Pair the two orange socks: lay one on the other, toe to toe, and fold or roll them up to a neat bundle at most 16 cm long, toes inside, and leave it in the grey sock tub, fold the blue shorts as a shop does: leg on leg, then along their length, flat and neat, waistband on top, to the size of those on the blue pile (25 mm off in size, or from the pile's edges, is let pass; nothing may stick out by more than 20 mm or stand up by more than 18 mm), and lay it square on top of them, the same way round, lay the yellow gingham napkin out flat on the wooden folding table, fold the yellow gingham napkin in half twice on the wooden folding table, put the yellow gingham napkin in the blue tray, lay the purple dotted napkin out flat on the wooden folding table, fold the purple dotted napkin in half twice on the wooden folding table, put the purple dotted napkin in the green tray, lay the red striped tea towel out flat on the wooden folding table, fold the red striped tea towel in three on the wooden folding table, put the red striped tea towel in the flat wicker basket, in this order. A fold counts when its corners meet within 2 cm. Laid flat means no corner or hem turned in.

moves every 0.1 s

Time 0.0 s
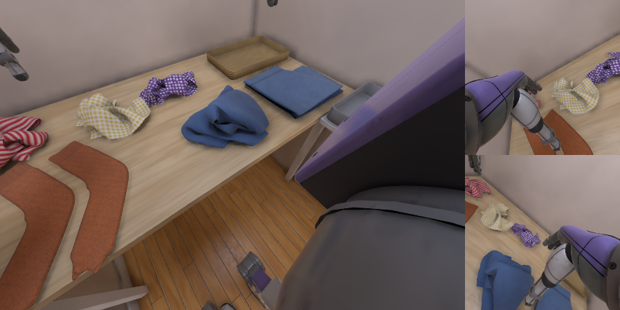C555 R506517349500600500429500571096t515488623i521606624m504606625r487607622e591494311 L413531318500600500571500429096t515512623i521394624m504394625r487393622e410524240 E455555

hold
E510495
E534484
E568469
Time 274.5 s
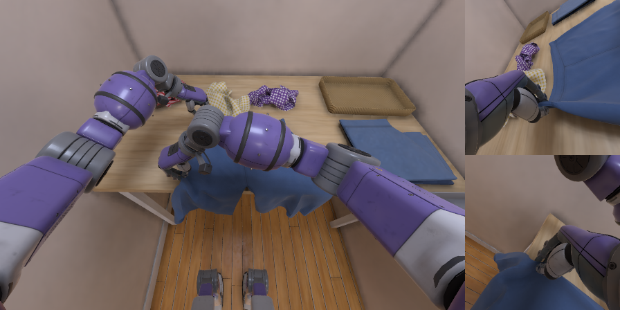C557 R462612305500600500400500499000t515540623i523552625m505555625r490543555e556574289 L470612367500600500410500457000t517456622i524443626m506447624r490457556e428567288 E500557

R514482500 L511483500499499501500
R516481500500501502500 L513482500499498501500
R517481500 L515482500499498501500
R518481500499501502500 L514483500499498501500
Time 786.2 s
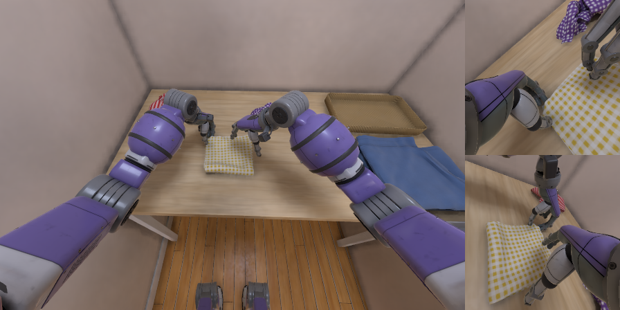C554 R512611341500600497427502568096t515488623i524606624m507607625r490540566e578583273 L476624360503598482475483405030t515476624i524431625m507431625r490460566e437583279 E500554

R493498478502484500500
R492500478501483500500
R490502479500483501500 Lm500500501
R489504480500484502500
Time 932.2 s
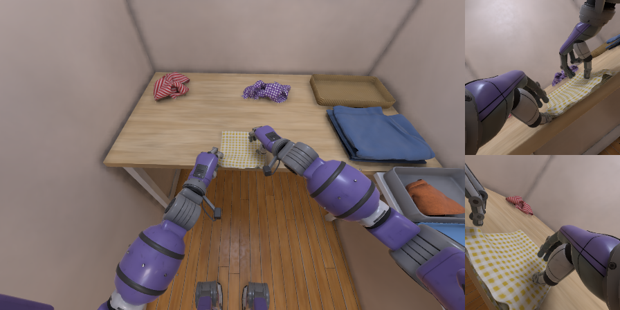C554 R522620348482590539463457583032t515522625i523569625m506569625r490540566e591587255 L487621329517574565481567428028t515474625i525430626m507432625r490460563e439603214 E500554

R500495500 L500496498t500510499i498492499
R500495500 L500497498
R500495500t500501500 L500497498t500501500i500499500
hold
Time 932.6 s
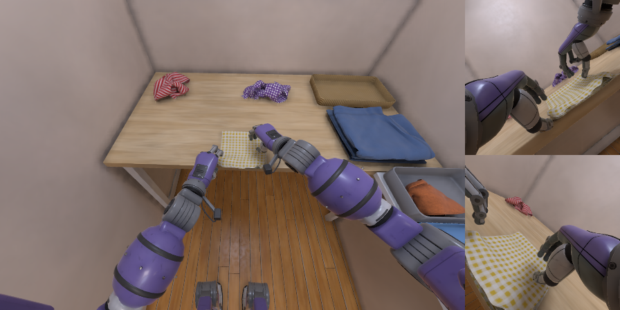C554 R522618348482590539463457582030t515524624i523569625m506569625r490540566e591586255 L487619328517574565481567428040t515481624i524426625m507426625r490460566e438603214 E500554

hold
L500500500
hold
Lt500497500i500503500m500503500
R498499497 L501496501498501501500t500496500i500502500m500502500e489499509
R497498494499499500500 L502492502496502501500t501485497i499507498m499507498r500499498e481498516
R494497491 L503490503494503502500t500497500i500503500m500503500r500499500
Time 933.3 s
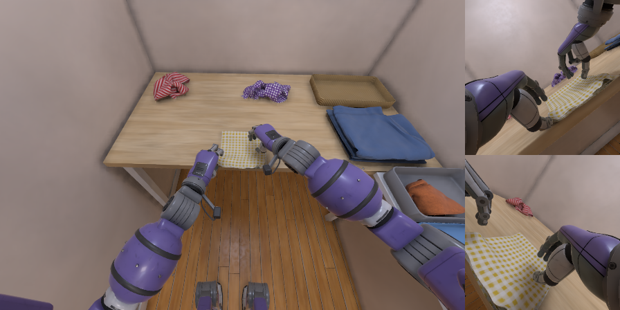C554 R521617347482591538462458583029t515524624i523569625m506569625r490540566e592586255 L488618328517576562480565427031t515475624i524430625m506429625r490460566e434602217 E500554

R493497488500499500500 L504490505492505503500t500492499i500505500m500505499r500500499
R491498486 L505494507491506503500t499505501i500499501m500499501r500500501
R491499487 L505498509491505503500
R490501487 L505501511491505503500i500498500r500500501
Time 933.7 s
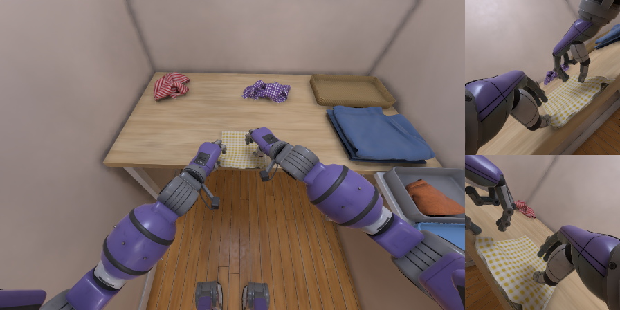C554 R518617342482591538462458582029t515524624i523569625m506569625r490540566e591588252 L490615331518584551472554421028t515474624i523431625m506431625r490459566e426600230 E500554

R490501488 L505502512492506503500
R491503489 L505504511493505502500
R492503490 L504505510494504502500
R494504492 L503506507496503502500
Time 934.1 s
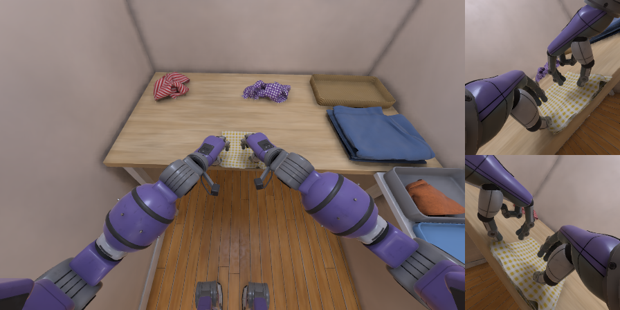C554 R514617337482591538462458582029t515524624i523569625m506569625r490540566e589590249 L492617335518590541464545418030t515476624i523431625m506430625r490460566e423597242 E500554

R496505495500499500500 L502506505497502501500
R498507498e501499500 L501508502
R500508499 L500508501
R501508500 L500509500
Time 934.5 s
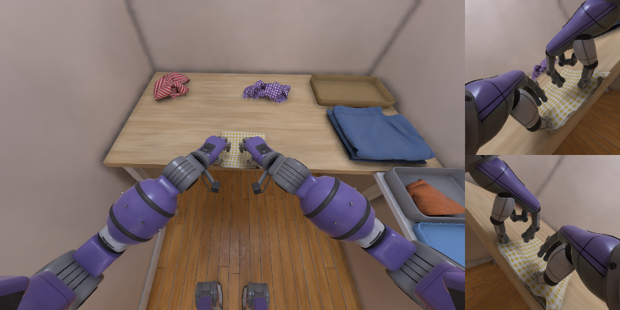C554 R513620335481591538461458582029t515524624i523569625m506569625r490540566e589591248 L492620336518591538462542418030t515476624i523431625m506430625r490460566e423597244 E500554

R500507500 L500508500
R500506500 L500507499
R500504500 L500505500
Lt501502501
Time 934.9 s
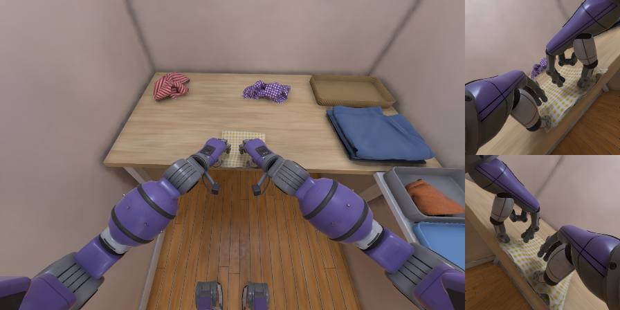C554 R513622335481591538461457582028t514526624i523569625m506569625r490540566e588591248 L492623336518591538462542418028t514473623i523431625m506430625r490460566e423597243 E500554

R500503501t501498500
R500503501 Lt501504502
Rt501497501 L500504500t501505502
Lt501506501
R503502501t501496501 Lt501507501
R506503500
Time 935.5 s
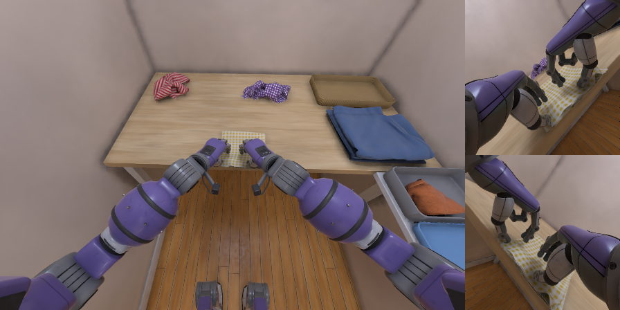C554 R513622335481591538461458582027t515526624i523569625m506569625r490540566e588591248 L492623336518591538462542418027t515472624i523431625m506430625r490460566e423597243 E500554

R509503500 Lt501508501
R509503500t499495501 Lt501509501
R509502500t498494501 Lt501509502
R509502499t497493501 Lt501510502
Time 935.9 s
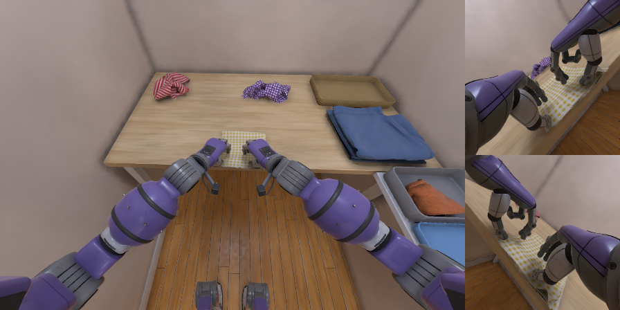C554 R516622335481591538461457582026t518528624i523569625m506569625r490540566e591590246 L492623336518591538462542418028t515473624i523431625m506430625r490460566e423597243 E500554

R509502499t496492501
R509502500t496492501 Lt501510501
R509502500t495491501 Lt501511501
R510503499
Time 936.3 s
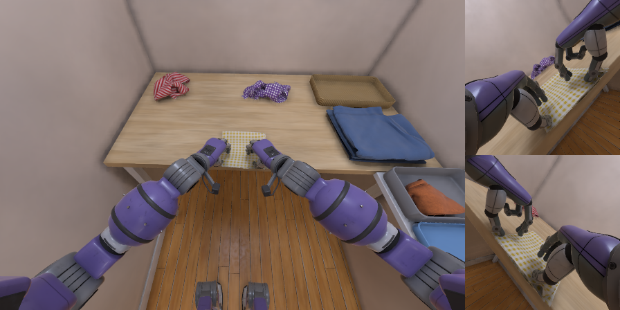C554 R519622335481590538461457582027t517526624i523569625m506569625r490540566e593589245 L492622336518591538462542418028t516473624i523431625m506430625r490460566e423597243 E500554

R510503499t494491501 Lt500512502
R510503500
R509503500t494490501
R510503500 L500505500t499512501
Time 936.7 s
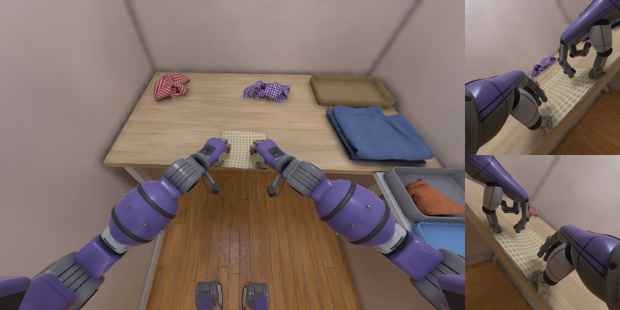C554 R523622335481590538461457582028t516526624i523569625m506569625r490540566e596587244 L492622336518590539462543418029t516474624i523431625m506430625r490460566e423597243 E500554

R510503500t494490501 Lt499513501
R510504500t494490501
R510504500
R510504500t493490501
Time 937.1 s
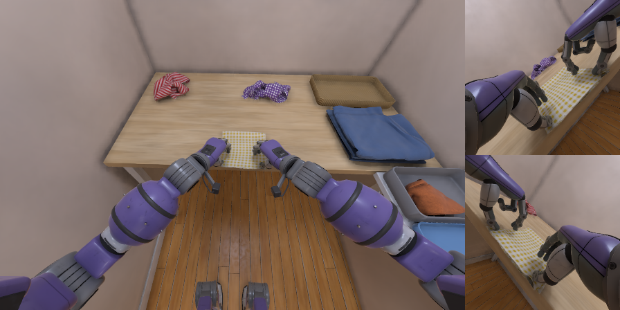C554 R526622334481590538461457582028t516525624i523569625m506569625r490540566e598586244 L492622336518590539462543418030t516475624i523431625m506430625r490460566e423597243 E500554

R508504500
Lt498513501
Rt493489500
Lt497513501
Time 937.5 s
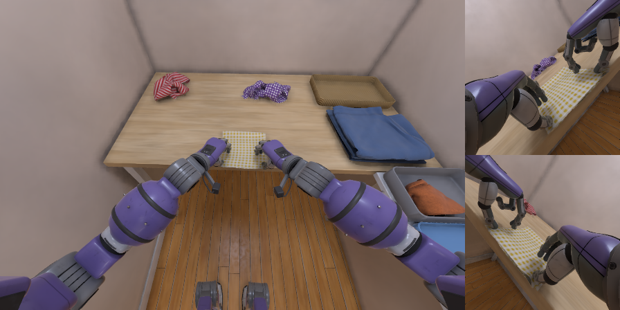C554 R527622334481590538461457582029t515525624i523569625m506569625r490540566e599585243 L492622336518590539462543418030t516475624i523431625m506430625r490460566e423597243 E500554

hold
R502502500t493489500 L499503500t497513501
R502499501 L499500500t497513501
R502496501 L499496500t496512501
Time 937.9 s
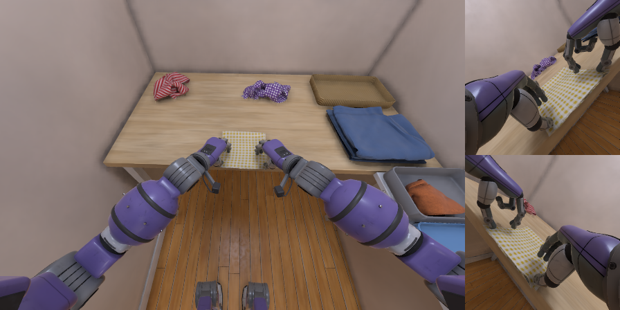C554 R527621334481591538461458582035t511519624i523569625m506569625r490540566e599585243 L492621336518591538462542418034t516480625i523431625m506430625r490460566e423597243 E500554

R501493501t497494501 L499493501
R500490502t500498501 L499491502t497505500
R499490504t505507500 L500490504t500497500
R498494506t506509500 L501493505t502491499
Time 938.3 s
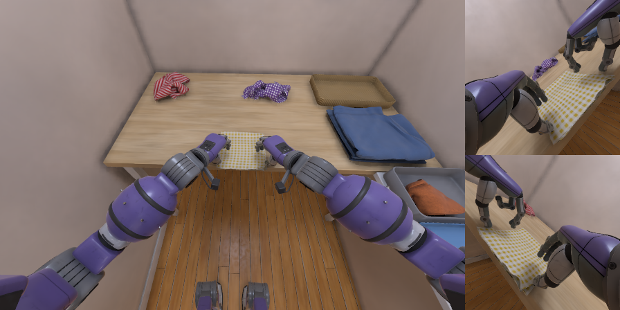C554 R527618335481591538461458582035t512519625i523569625m506569625r490540566e600583245 L492618337518591538462542418039t513485625i523431625m506430625r490460566e423596245 E500554

R497496508 L502494507t502490499
R497496510 L502495508
R497497511 L502496508
R496496511t500501499 L502497508
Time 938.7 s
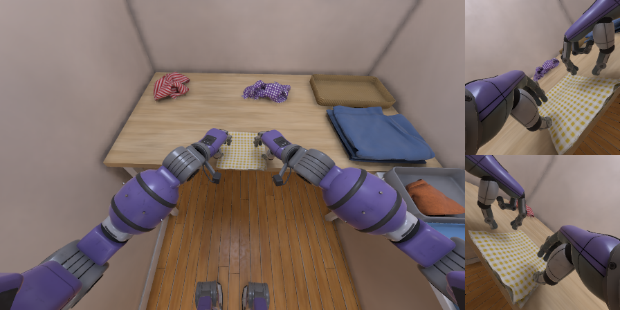C554 R526616340481591538461458582030t515524625i523569625m506569625r490540566e599583248 L493616341518591538462542418031t514476624i523431625m506430625r490460566e424596248 E500554

R496496511 L501497508
R497496510 L501497508
R497496510 L501496508
R497497508 L501497507
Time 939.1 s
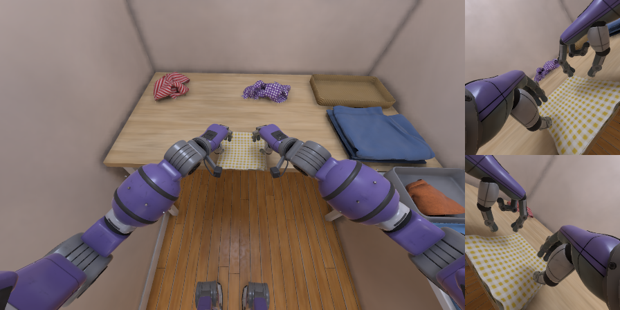C554 R524614344481591538461458582029t515524624i523569625m506569625r490540566e597583253 L493614344518591538462542418031t514476624i523431625m506430625r490460566e425595252 E500554

R498498506 L501498505
R499499503
hold
L500500500
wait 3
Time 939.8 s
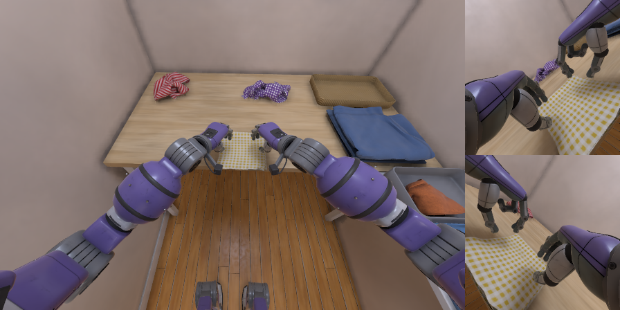C554 R524614345481591538461458582029t515524624i523569625m506569625r490540566e596583254 L494614345518591538462542418031t514476624i523431625m506430625r490460566e425595253 E500554

hold
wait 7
R499505500 L500505500
R499510500 L500510500
R499512500 L500512499
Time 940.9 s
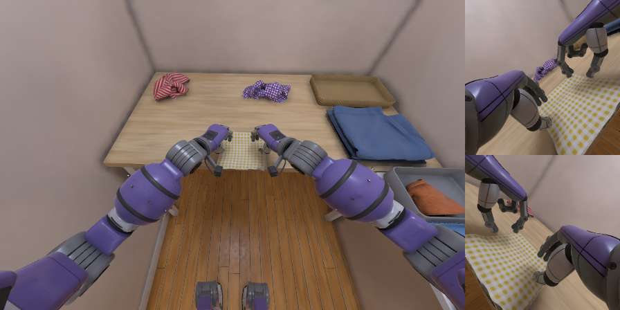C554 R524617345481591538461458582029t515524624i523569625m506569625r490540566e595584254 L494617345518591538462542418031t514476624i523431625m506430625r490460566e426595252 E500554

R499511500 L501511499
R499511500 L500511500
R499511500e498502499 L500511500
R499510499e498502499 L500510500
